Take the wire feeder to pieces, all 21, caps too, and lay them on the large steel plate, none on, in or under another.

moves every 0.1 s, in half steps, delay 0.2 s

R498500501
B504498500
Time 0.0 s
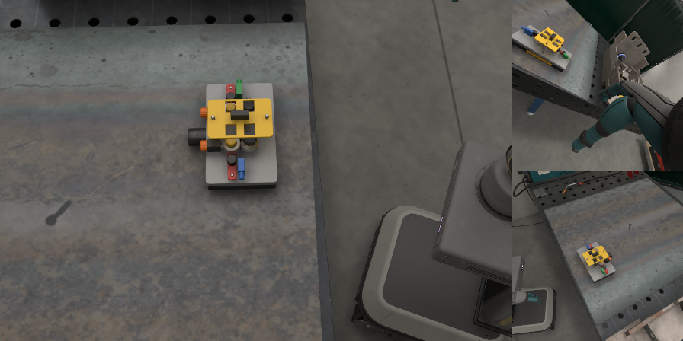C565 R592727456500600500407500536080t513490603i518589604m503590605e646693378

B513494500
B526489499
B539484499
B548480499
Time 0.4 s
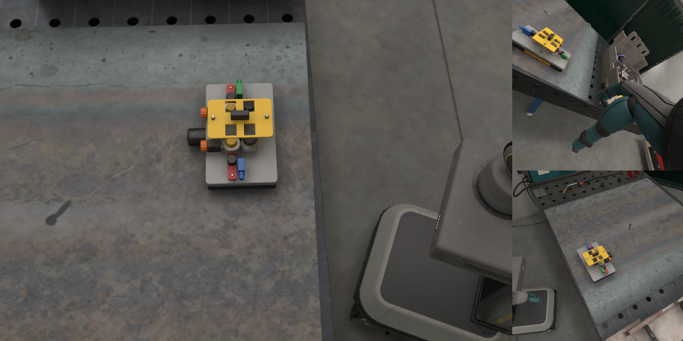C565 R590726458500600500407500536080t513490603i518589604m503590605e644693380

B554477499
B557476499
B556477499
B552479499
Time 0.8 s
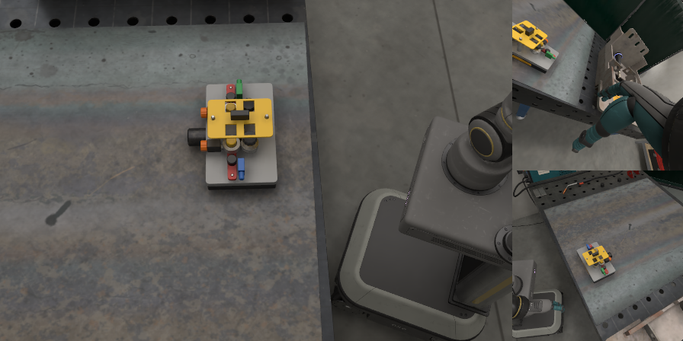C565 R573727475500600500407500536080t513490603i518589604m503590605e629693394

B545481499
B535485499
B522491499
hold
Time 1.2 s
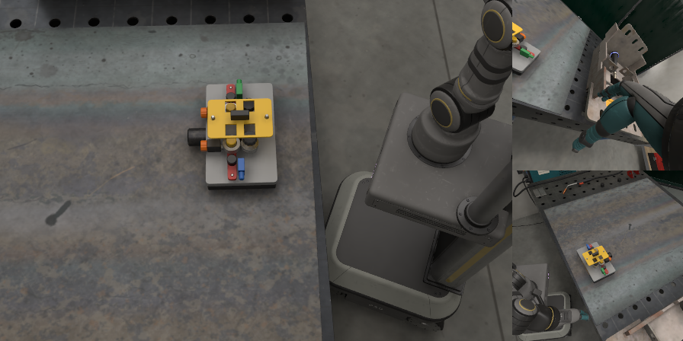C565 R557727491500600500407500537080t513490603i518589604m503590605e612693411

hold
hold
hold
hold
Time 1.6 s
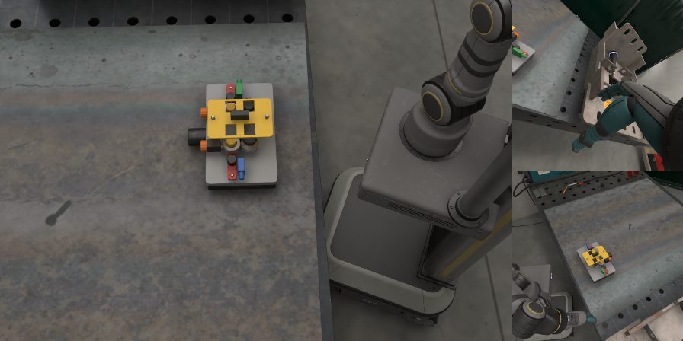C565 R555727493500600500407500537080t513490603i518589604m503590605e608693415

hold
hold
hold
Ri501500500
Rm501500500
Ri502500500m502500500
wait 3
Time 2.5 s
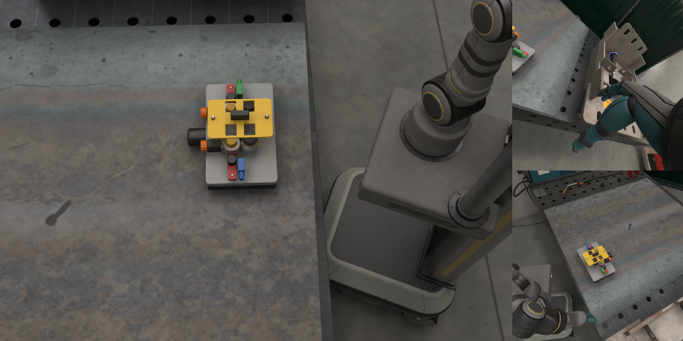C565 R555727493500600500407500537080t513490603i520589604m505590605e608693415

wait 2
R493502499500496500500
R472508489501484497500
R435520471501460493500
R392536445501432488500
R354552412500406487500
R331566374500384487500
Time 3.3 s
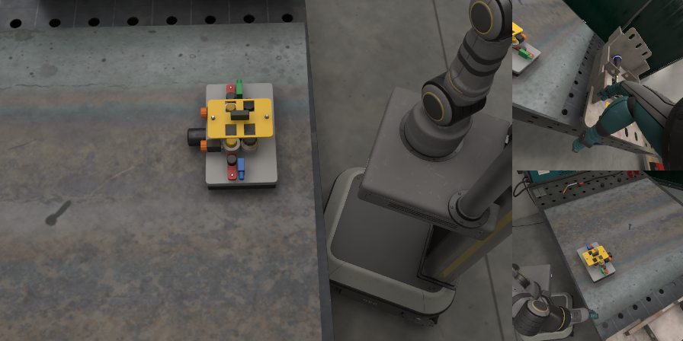C565 R550728491502600501404501527080t513490603i520589604m505590605e607693416

R323576334500368491500e412520549
R334582302497358495500e396528532
R356584278494358501500e388536511
R389580274488366503500e394540495
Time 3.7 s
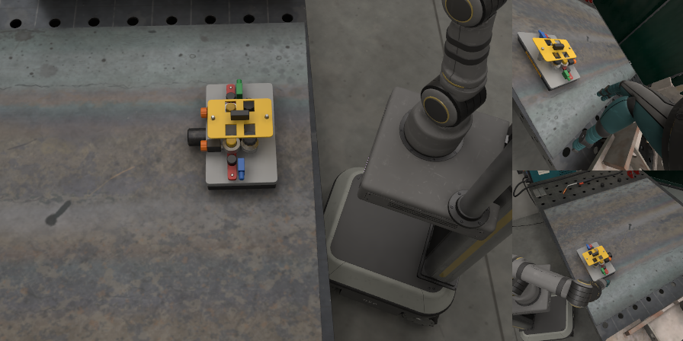C565 R522739471509600505409510461080t513490603i520589604m505590605e595695426

R424572286487382506500e407540482
R455558318486404507500e426534475
R476542367487430506500e449526476
R492524424490460503500
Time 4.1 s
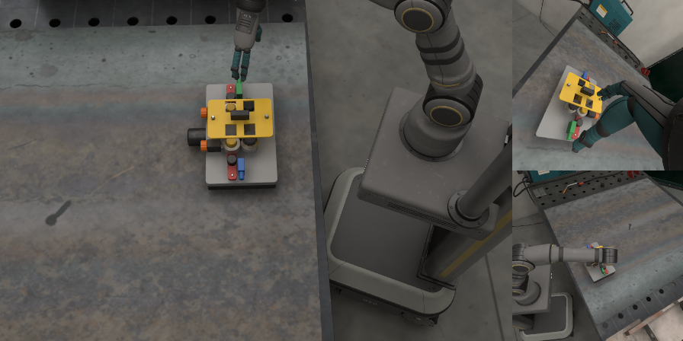C565 R500754430503600505470506405080t513490603i520589604m505590605e576702426

R499510470
R501502493498496501500
hold
R499498503
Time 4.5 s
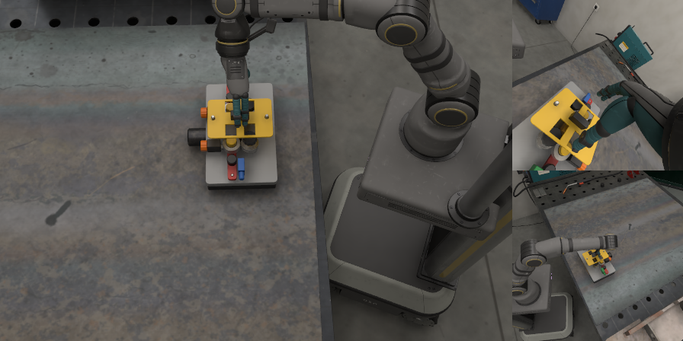C565 R497760412500600500502500400080t513490603i520589604m505590605e569706423

hold
R500506504t500504501i500493501m500496500
R498522505t500509501i500487501m500490500
R496538506t500511501i500486501m500488500
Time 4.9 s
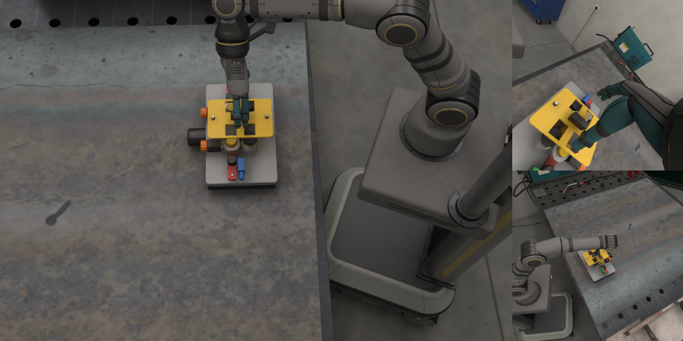C565 R496760412500600500502500400080t513490603i520589604m505590605e569706423

R496546506t500513500i500489500m500488500
R498546505t500511500i500489500m500488500
R499538503t500512500i500489500m500488500
R501526502t500513500i500489500m500488500
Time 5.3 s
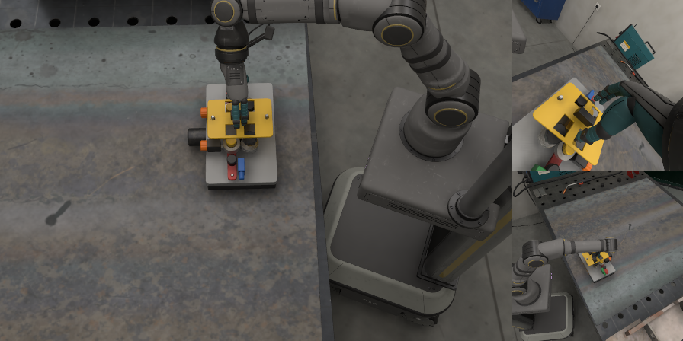C565 R496766413500600500502500400059t513503605i520573606m505576605e568707424

Rt500512500i500495500m500488500
R501504502i500495500m500495500
Rt500503500i500497500m500495500
Rm500498500
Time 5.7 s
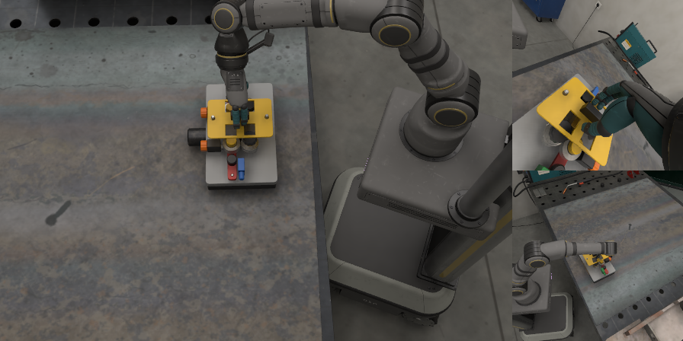C565 R496771413500600500502500400033t513516605i520562606m505562605e567707424

Rt501511497i500493498m500493498
Rt500501500i500498500m500499500
Ri500501500
R501498502i500503501
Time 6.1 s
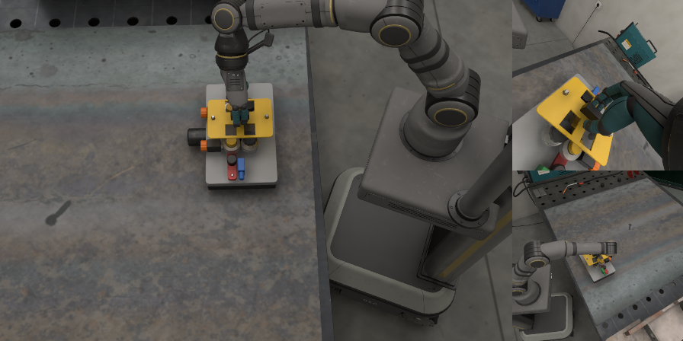C565 R496771413500600500502500400022t513522604i520557605m505557605e567707424

hold
Rm500501500
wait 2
Rt500505500i500495500m500495500
Rt500506500i500494500
Ri500494500m500495500
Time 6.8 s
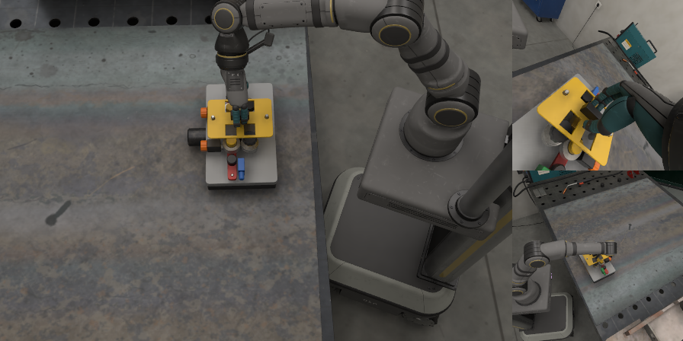C565 R496771413500600500502500400027t513519605i520559606m505559605e567707424

Rt500505500i500494500m500495500
Rt500505500i500494500m500495500
Ri500499500m500495500
Rt500505500m500500499
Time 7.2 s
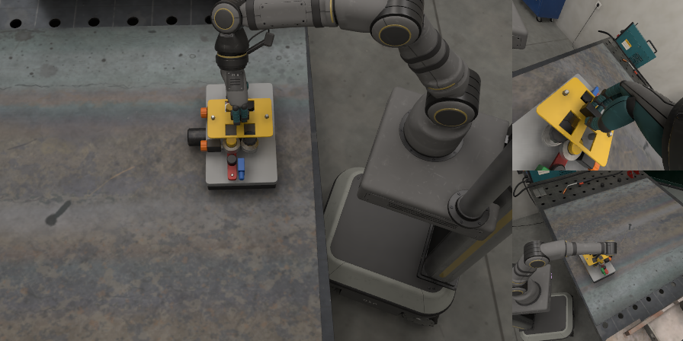C565 R496771413500600500502500400014t513526605i520553606m505553606e567707424

Rt500503499i499495499m500497499
Rt501513496i499489497m500493497
Rt502521491i498484495m499487495
R500494504t503525488i497483493m499486493
R500484504
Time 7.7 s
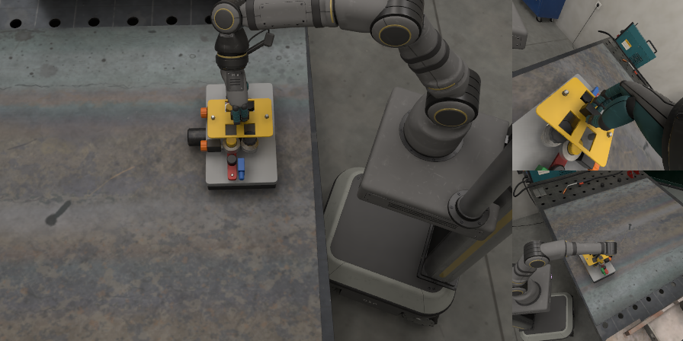C565 R496771413500600500502500400009t513529605i521551606m506551606e567707424

R501472502t503525488i496483493m499486493
R500460496
R501462479
R500478445
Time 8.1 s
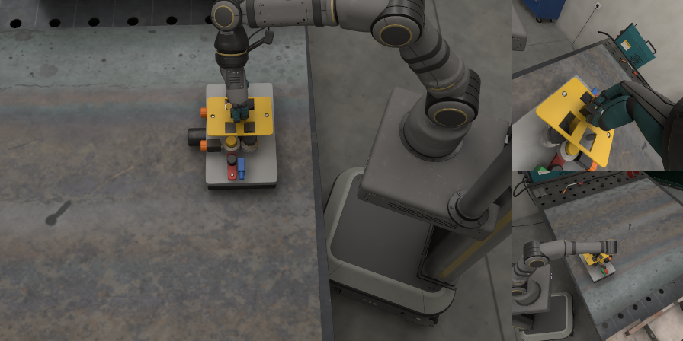C565 R496768413500600500502500400008t513530604i520550606m505550605e567707424

R501498413
R502514388
R503524381
R503532377
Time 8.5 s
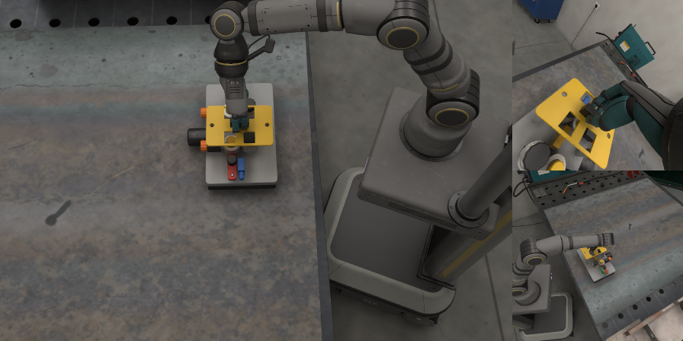C565 R496765402500600500502500400008t513529604i520550606m504550605e569706421

R501536377
R502538379
R502538379
R503540381500502500500
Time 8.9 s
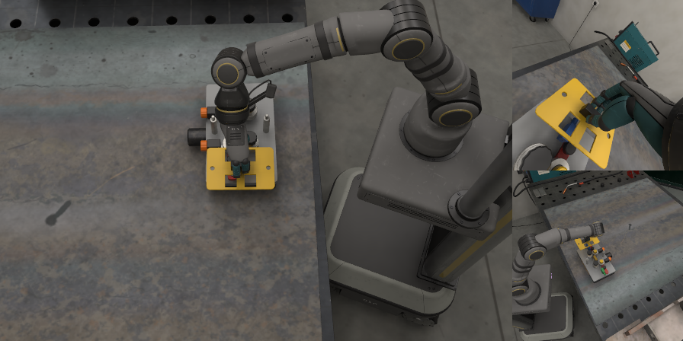C565 R496771379500600500502500400008t513529604i520550606m504550605e568706415

R503542381
R502544384e476528449
R503544390498500501500t503526488m500488495
R503544399
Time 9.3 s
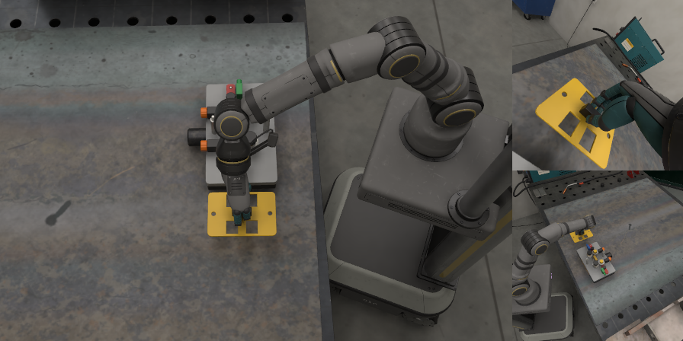C565 R497779357501600501501501400008t513529604i520550606m504550605e564709408

R502542411
R500538425
R500538440
R500538462
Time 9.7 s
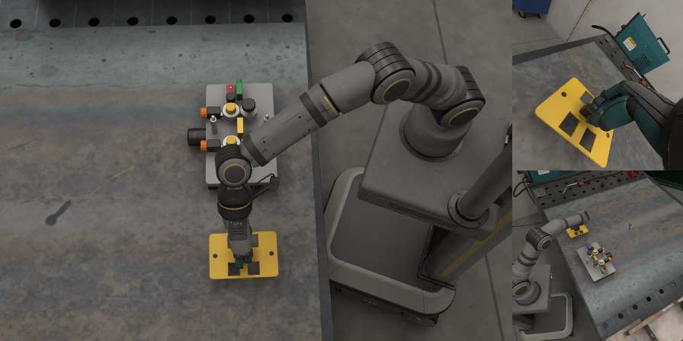C565 R497787338501600500502500400008t513529604i520550606m505550606e560715399

R501536479
R501528493
R499520498
hold
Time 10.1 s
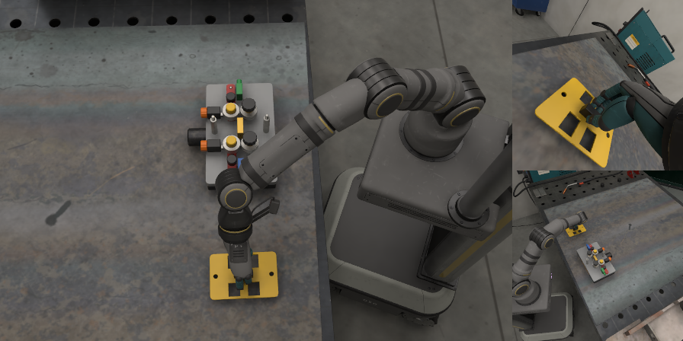C565 R497795331501600500501500400008t512529604i520550606m505550606e557720395

R499502503
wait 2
R501500502t502516494i498490497m500492496
R501502502t500503499i500498499m500499499
Rt500499500i500501500m500501500
R501500502t500499500i500502500m500502500
R501498502t500498500i500502500m500502500
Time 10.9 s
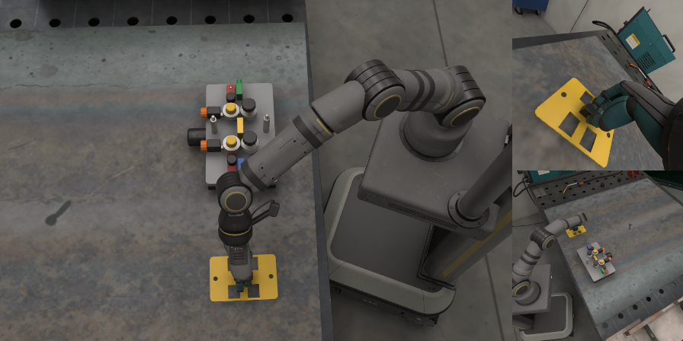C565 R497796331500600500501500400009t512528604i520550606m505550606e556721395

R501494502t500498500i500502500m500502500
R501480502t500493500i500507500m500507500
R500464504500502500500t501493500i500507500
R500444518500508500500
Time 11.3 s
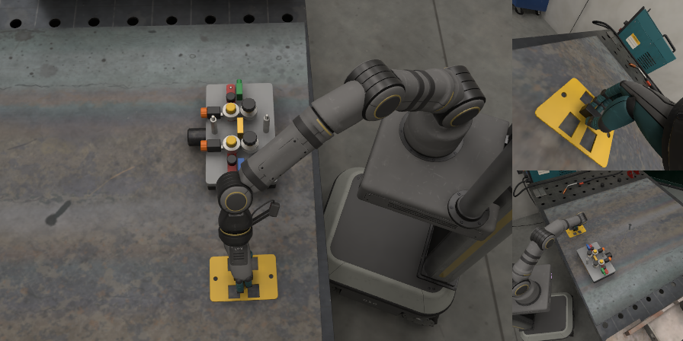C565 R497796331500600500501500400015t512526605i520553606m505553606e556721395

R498432538500520500500i500502499
R501432571500538500500t500499500
R500438598500552500500
R499450618500562500500
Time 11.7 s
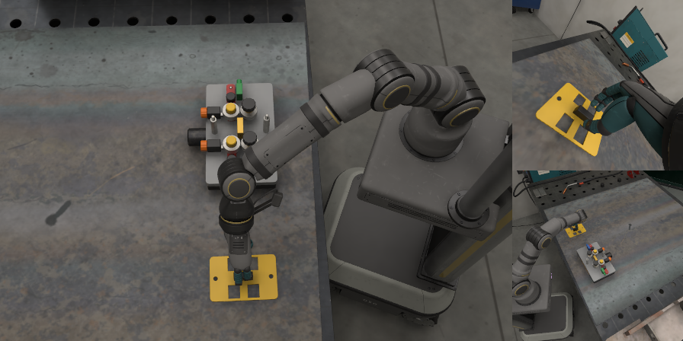C565 R497786335500600500493500400027t513519605i520559606m505559606e560716397

R498458625500566500500
R499468627500570500500
R500472629502570499500
R500478629502570499500
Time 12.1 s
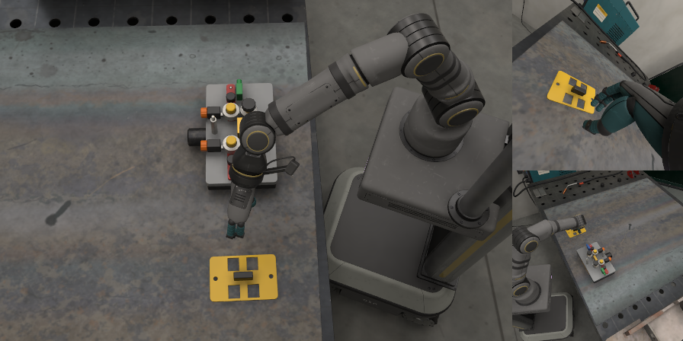C565 R497777356500600500456499410027t513519605i520559605m505559606e572704405

R498480630502570499500
R498484630500570500500
R499488627500570500500
R500492620502566499500
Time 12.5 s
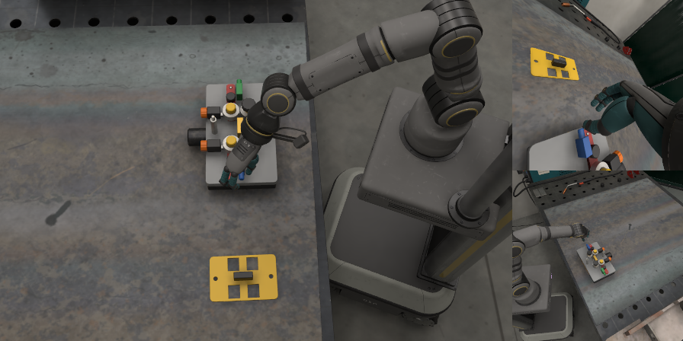C565 R496773379500600500421500439027t513519605i520559605m505559606e585697410

R498496612502560499500
R498500598502552499500
R498506585500546500500
R499514567502536499500
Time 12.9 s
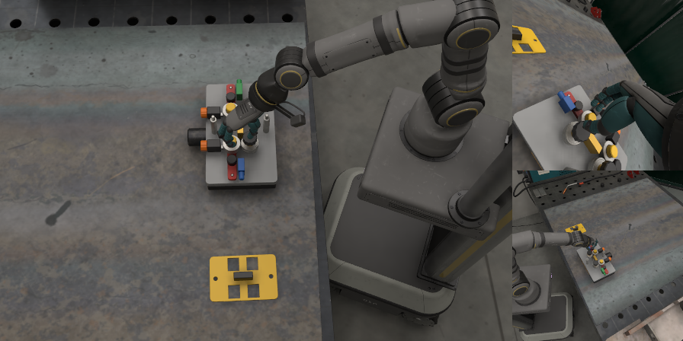C565 R496772401500600500403500475027t513519605i520559605m505559606e592695413

R498518552502528499500
R499514529
R498506514
R500502504500502500500
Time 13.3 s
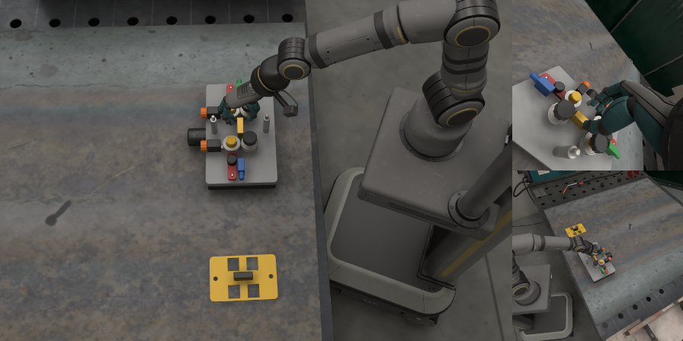C565 R496775412500600500400500497027t513519605i520559605m505559606e593695414

hold
hold
R499512498t500502500i500499500m500498499
R499526498500498500500t500506499i499498500m500497499
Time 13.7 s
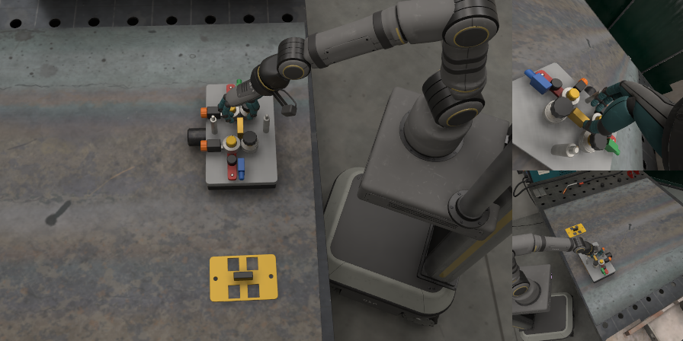C565 R496775413500600500400500499027t513519605i520559605m505559606e593695414

R499536498t500502500i500499500m500499500
R497536499
R498532501
R501524502t500499500
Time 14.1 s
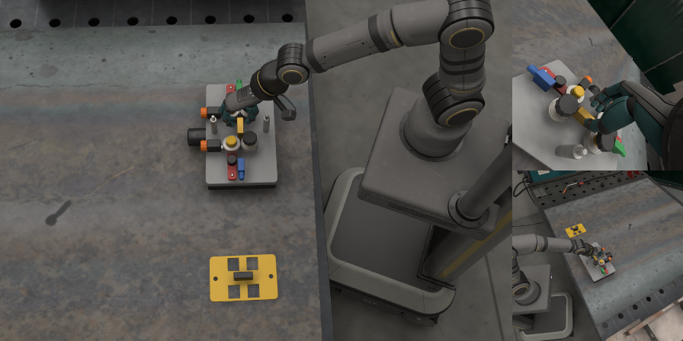C565 R496780413500600500400500498022t513522604i520558605m505557605e591695413

hold
hold
R498500501
hold
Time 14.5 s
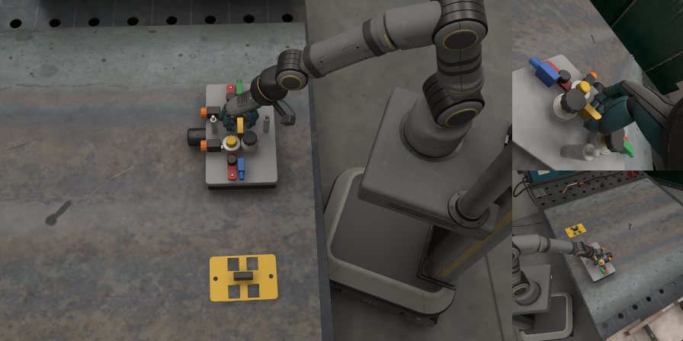C565 R496784412500600500400500498024t513521604i520558605m505558605e589696413

hold
Rt500502500i500498500m500497500
Rt500505500i500496500m500494500
Ri500496500
Rt500504500i500495500m500494500
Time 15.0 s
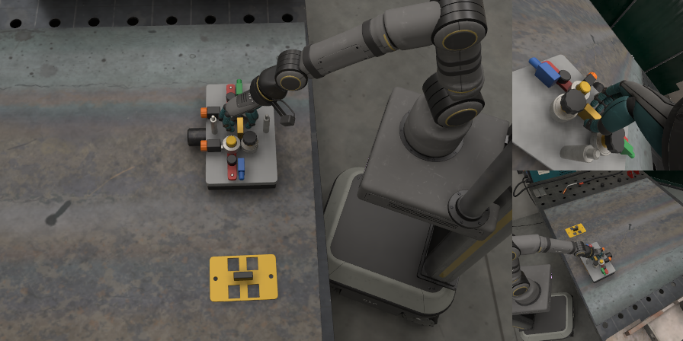C565 R496784412500600500400500498022t513522604i520557605m505557606e588696413

Rt500504500i500495500m500494500
Rt500504500i500495500m500494500
Rt500499500i500495500m500499499
R501500502t500501500i499499500m500498499
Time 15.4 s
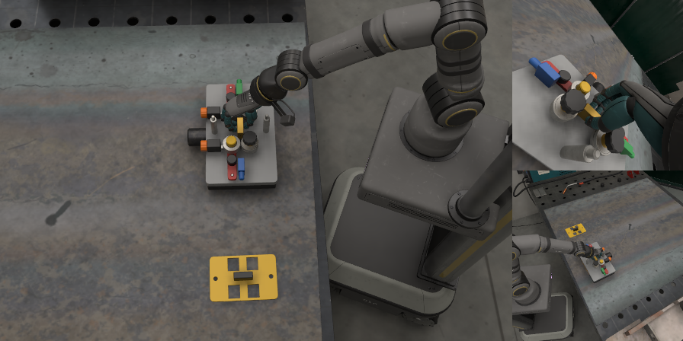C565 R496784412500600500400500498012t513526605i520551605m505550606e588696413

Rt501508498i499497499m500495498
Rt501516495i498495498m500492497
R501498502t502519493i499493497m499490496
R501488502
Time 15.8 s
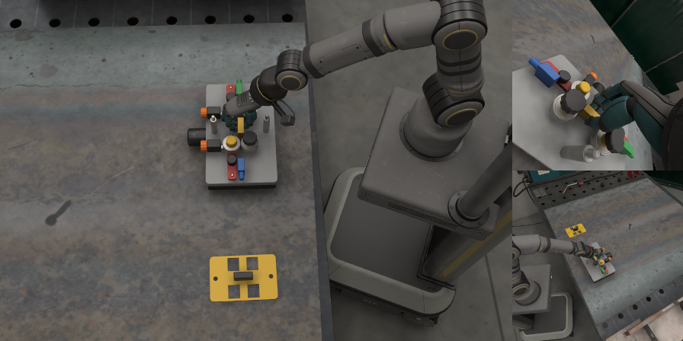C565 R496784412500600500400500498010t513526605i520550605m506549606e588696413

R501476502i499491497m499489495
R501462502t501517494
R498450501
R487432502
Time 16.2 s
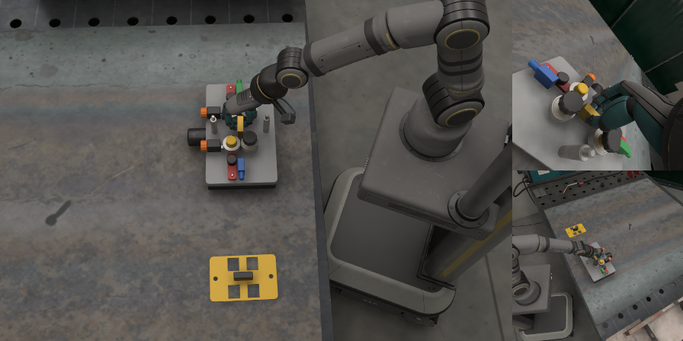C565 R496781412500600500400500498009t513528604i520550605m506549606e589695413

R471418500
R445416500
R419426501
R396450501e416528478
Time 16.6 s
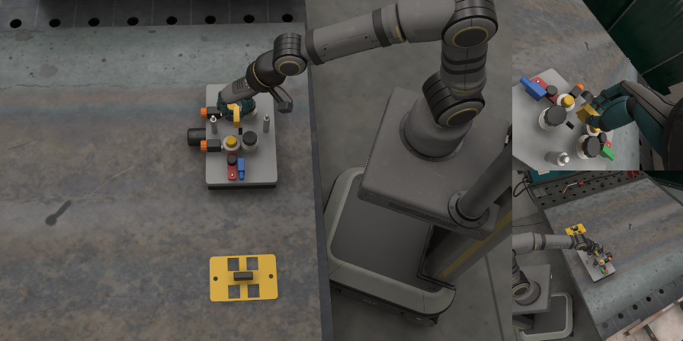C565 R493769412500600500400500498008t513528604i521549605m506549606e592695414

R385474500
R381504497
R384530498
R396556501
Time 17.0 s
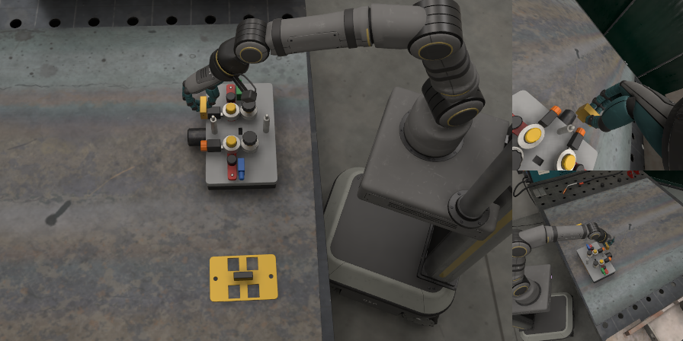C565 R474761412501600500400501498008t513528604i521549605m506549606e579699410

R411574500
R435584502
R454586502
R474580501
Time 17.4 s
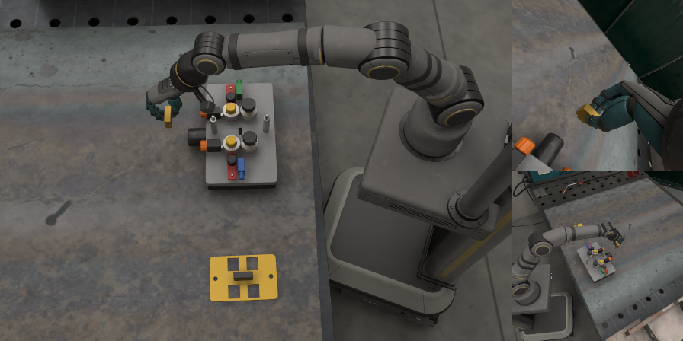C565 R456771411501600500400501498008t513528604i521549605m506549606e560712409

R487572502
R496560502
R501548502
R501534502
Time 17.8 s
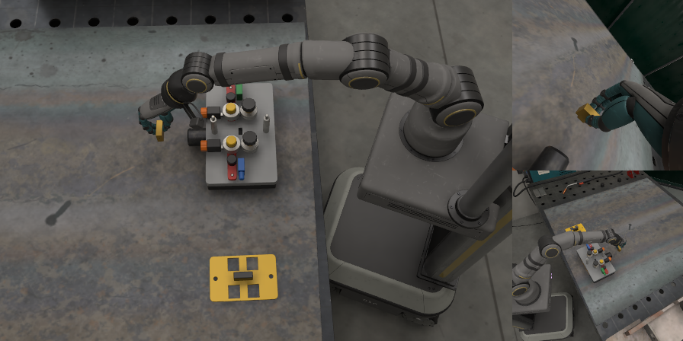C565 R451786411501600500400501498008t513528604i521549605m506549606e553721410

R501524502
hold
R501504502
hold
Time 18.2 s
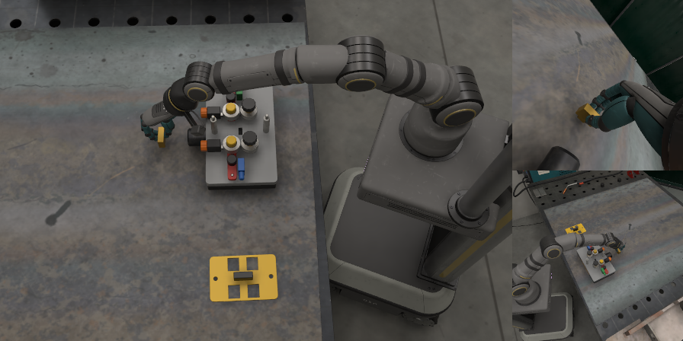C565 R451792411500600500400500498008t513528604i521549605m506549606e552723410

hold
R501502502t501509498i499496499m499495498
Rt499500500i500499500m500499500
Rt500499500i500501500m500501500
R501500502t500499500i500502500m500502500
R501498502t500499500i500503500m500503500
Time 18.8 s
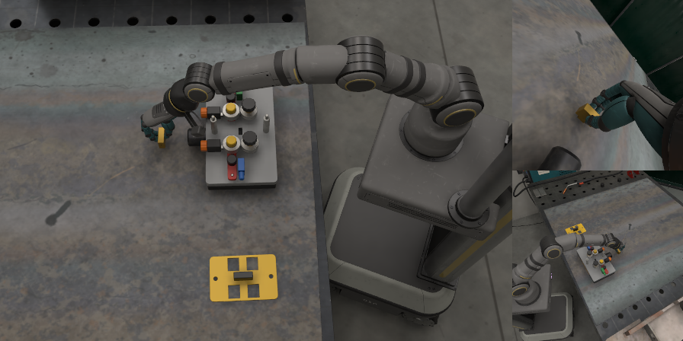C565 R451792411500600500400500498010t513527605i521549606m506549606e552723410

R501494502t500498500i500503500m500503500
R501482502t500492499i500508499m500510499
R501466502t500489499i500511499m500512499
R506442499500508500500t500492500i500510500
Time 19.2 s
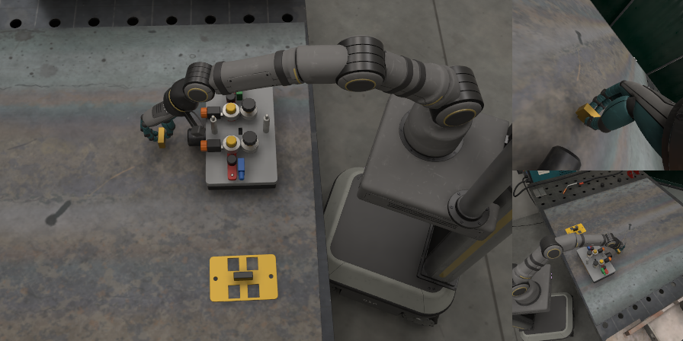C565 R451792412500600500400500498015t513524605i521553606m506553606e552723410

R514424498500520500500m499505500
R533424495500542500500
R549434492500564500500i499501500
R559450489500580500500
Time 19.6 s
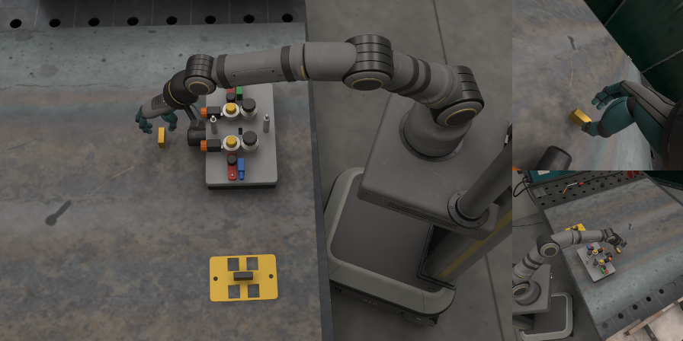C565 R452782411500600500400500506035t513515605i521563605m506563605e554720408

R562458490500586500500
R562468490502586499500
R563472492502586499500
R564478489502586499500e519520438
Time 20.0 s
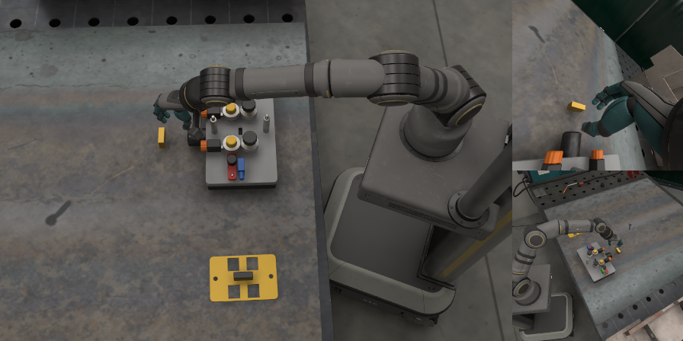C565 R463773409500600499414501552036t513515605i520564605m505564605e563713395

R564480489502586499500
R563484488502584499500
R562486490502584499500
R562490490501584497500
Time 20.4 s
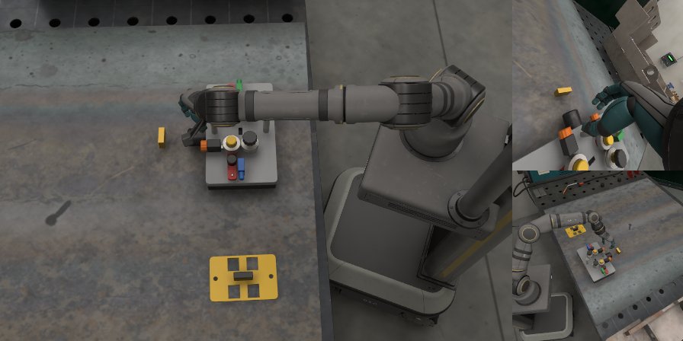C565 R474768407499600499453500588036t513515605i520564605m505564605e567715385

R562492490501586497500
R564496489501586497500
R563498488501586497500
R564502489499584498500
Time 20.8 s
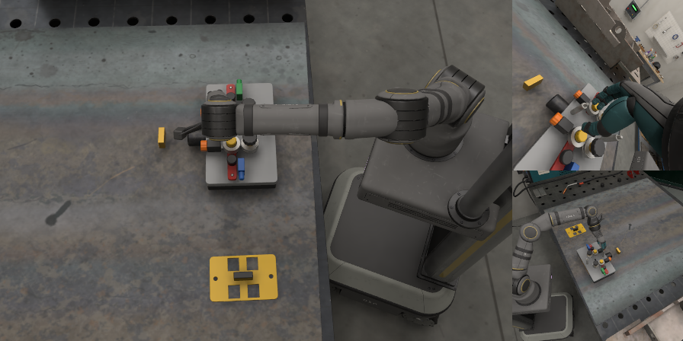C565 R485766405499600500504500600036t513515605i520564605m505564605e566720380

R562506490499582498500
R554514492499574498500
R543520493499560498500
R525516497498536496500
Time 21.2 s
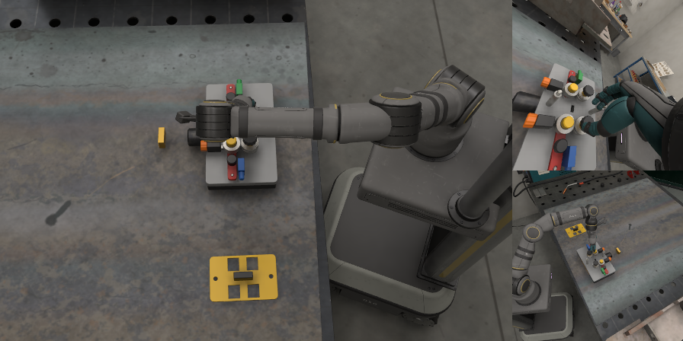C565 R497767403499600500554500584036t513515605i520564605m505564605e564723380

R512508501
R504502503499504498500
hold
hold
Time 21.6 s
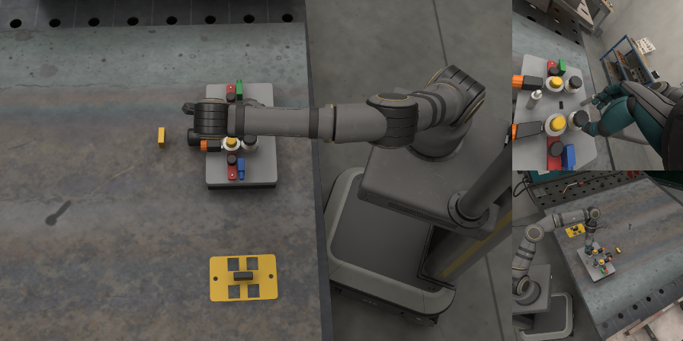C565 R501769402500600500570500571036t513515605i520564605m505564605e563724380

R501512502
R501526502
R501536502
R499536503
R502530504
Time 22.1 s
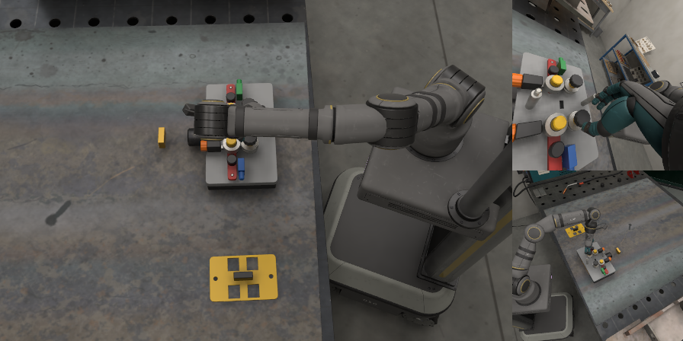C565 R501771402500600500571500571036t513515605i520564605m505564605e563724380

R501522502
hold
hold
R499500503
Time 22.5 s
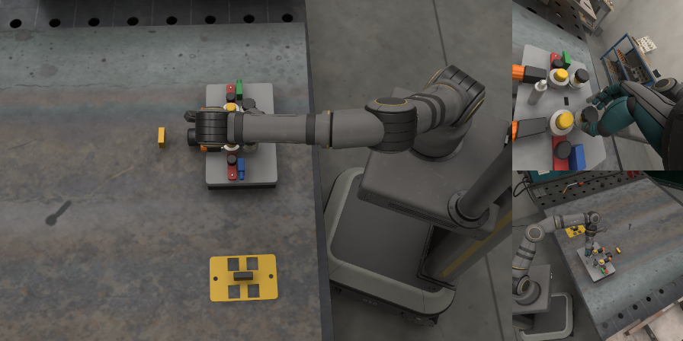C565 R501777402500600500571500571036t513515605i520564605m505564605e563726379

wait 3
R501498502500496500500t500504500i500498500m500497500
R501498502500494500500t500506500i500495500m500495500
R501498502500490500500m500495500
R501498502500486500500t500505500i500495500m500495500
